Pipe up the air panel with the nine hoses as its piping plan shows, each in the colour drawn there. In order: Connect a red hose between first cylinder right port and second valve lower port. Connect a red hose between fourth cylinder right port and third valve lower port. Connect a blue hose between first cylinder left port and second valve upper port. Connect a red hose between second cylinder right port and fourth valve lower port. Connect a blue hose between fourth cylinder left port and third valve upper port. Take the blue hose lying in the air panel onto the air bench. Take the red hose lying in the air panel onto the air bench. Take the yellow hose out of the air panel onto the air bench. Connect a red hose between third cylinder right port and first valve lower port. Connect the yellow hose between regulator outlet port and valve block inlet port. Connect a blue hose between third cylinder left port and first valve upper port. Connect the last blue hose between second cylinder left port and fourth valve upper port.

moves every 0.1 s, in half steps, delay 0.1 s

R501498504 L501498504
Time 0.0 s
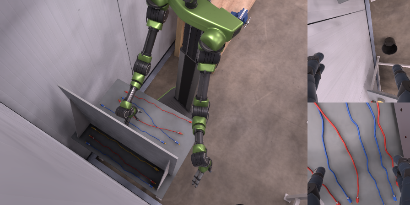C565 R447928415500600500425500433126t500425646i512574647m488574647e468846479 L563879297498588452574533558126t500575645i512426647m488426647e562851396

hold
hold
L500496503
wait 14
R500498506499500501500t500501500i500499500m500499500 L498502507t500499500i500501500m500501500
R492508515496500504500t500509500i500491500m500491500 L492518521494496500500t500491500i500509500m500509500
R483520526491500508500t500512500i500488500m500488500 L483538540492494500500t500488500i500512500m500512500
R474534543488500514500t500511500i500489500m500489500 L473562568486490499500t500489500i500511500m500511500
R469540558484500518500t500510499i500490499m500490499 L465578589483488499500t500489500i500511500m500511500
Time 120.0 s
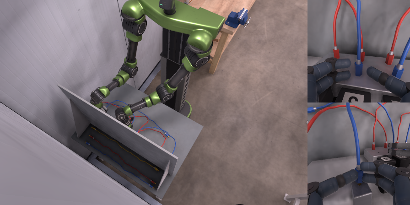C565 R391903417518596479585474455004t500490626i512511630m488512631e442870489 L432934389478598495580515441026t500522629i512479631m488479630e508862437

Rt500518487i500483489m500481488 Li500501500m500501500
Rm500481487
hold
hold
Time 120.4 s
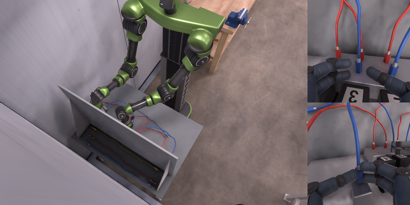C565 R391903417518596479585474455004t500490626i512510630m488512631e442870489 L433932390478598495579515441024t500521629i512480630m488480631e509862438

hold
hold
L504498498
hold
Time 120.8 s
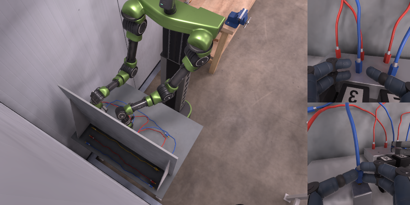C565 R391903417518596479585474455004t500490626i512510630m488512631e442870489 L433932390478598495580515441024t500521629i512480631m488480630e509862438

hold
hold
hold
R499498494
R496496488
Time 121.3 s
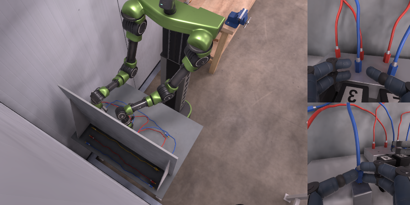C565 R390903416518596479585474455004t500490626i512510630m488512631e442870489 L433932389478598495580515441024t500521629i512480631m488480630e509862438

R492496484
R489494479
R486492476
R484492472
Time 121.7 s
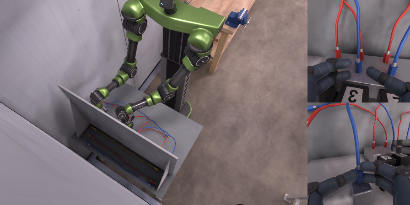C565 R390903416519596480585474455004t500491626i512510630m488512631e441869487 L433931390478597495579515441024t500521629i512480631m488480630e509862438

R484492472
R486490476
R486490476 L501502497
hold
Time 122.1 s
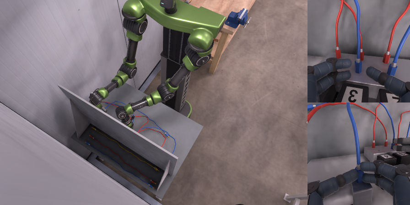C565 R389903415519596480585474455004t500491626i512510630m488512632e440869486 L433931390478597495579515441024t500521629i512480631m488480630e509862437

R493494486
R500496496
R503496501
R506498504
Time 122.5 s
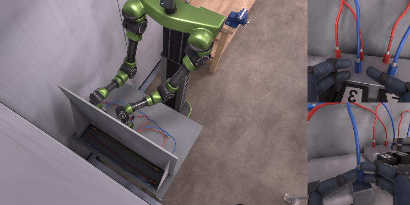C565 R389903415518596479585474455004t500491626i512510630m488512632e440869486 L433931390478598495580515441024t500521629i512480631m488480630e509862437

hold
hold
hold
hold
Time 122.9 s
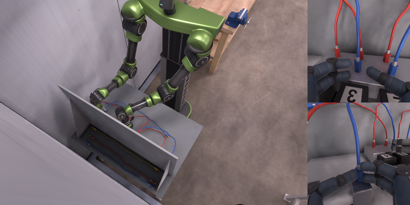C565 R389903415518596479585474455004t500491626i512510630m488512631e441870487 L433932389478598495580515441024t500521629i512480631m488480630e509862437

hold
hold
R504498500t500516488i500485490m500483488 L510492511504496507500
R504498498t500506496i500494495m500493494 L517486521508490516500
Rt500493502i500506499m500504498 L526474530512482525500
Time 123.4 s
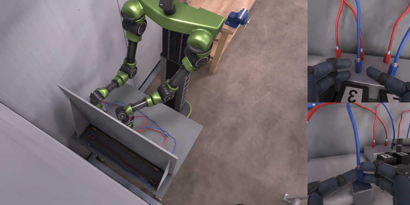C565 R390903415518596479585474455004t500491626i512510630m488512631e441870488 L433931390477597496580516442024t500521629i512480631m488480630e510863438

R503496501t500489503i500510500m500508499 L533460535514476533500
R502492504t500487504i500510501m500509500 L540442536516474537500
R502486508i500506501 L545428536515472539500
R502472513t500497501m500503501 L552414532512470538500
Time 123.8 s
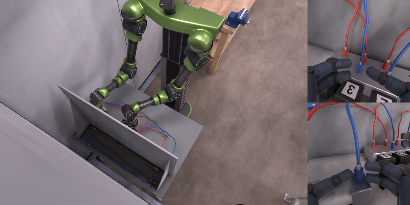C565 R390903415518596479585474455023t500480629i512519630m488519630e441869487 L438925395461592499582534454024t500521629i512480631m488480630e521869442

R501462515 L559404529510466538500
R503462519499502503500 L571396521506464535500
R507468519496504504500t500501500m500499500 L580394514504462534500
R512476521492508506500 L596396504500460531500
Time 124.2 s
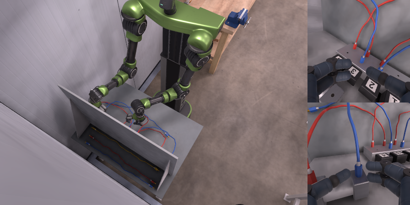C565 R390898417517596478585474455025t500478630i512520630m488521631e441870488 L446910399443582494580553471024t500521629i512480631m488480630e536874448

R517478525490510507500 L610404492498460528500
R519478529490510507500 L623416481498458523500
R521480532488510508500 L631432475497458517500
R522484536488510508500 L636452468496458513500
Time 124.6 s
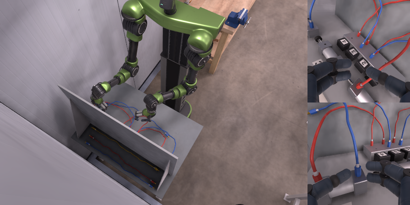C565 R392894421513595473584475452024t500479630i512520630m488520631e444871492 L463894397434573480575565489024t500521629i512480631m488480630e550876455

R523488538488510508500 L640468464496460509500
R526492538488510508500 L642486458496462504500
R527496540488510508500 L641502456498462501500
R529500544488512508500 L640516455499462498500
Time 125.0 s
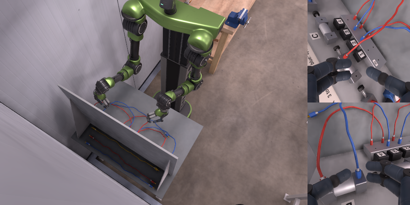C565 R395892426507594466582476449024t500479630i512520630m488520631e449874499 L485889391437569464573568503024t500521629i512480631m488480630e561876465

R528504547488512508500 L638528454500462496500
R528506547488510508500 L635540453501464493500
R528508547490510507500 L632550452502464490500
R528510547490510507500 L629562454504466489500
